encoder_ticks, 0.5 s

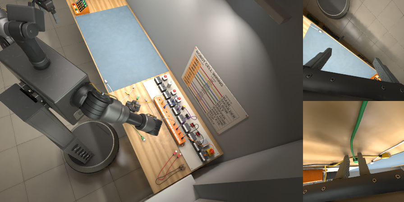R joints 34 40 -111 93 32 -39 66, 430 -221 18, 66 22 -72, -32 95 0, 22. L joints -15 128 20 129 -67 29 146, 368 436 513, 0 0 -100, 0 100 0, 110. Torso joints 925. Base. Camera -103 -585 1360, 42 18 -89, 59 -80 11
2439,2506,789,3111,2413,1599,2803,22,1880,3500,2280,3510,1288,2374,3713,110,925,0,0,2048

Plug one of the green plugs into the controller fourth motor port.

2461,2484,818,3076,2345,1605,2844,22,1879,3501,2280,3509,1288,2374,3712,110,925,0,0,2048
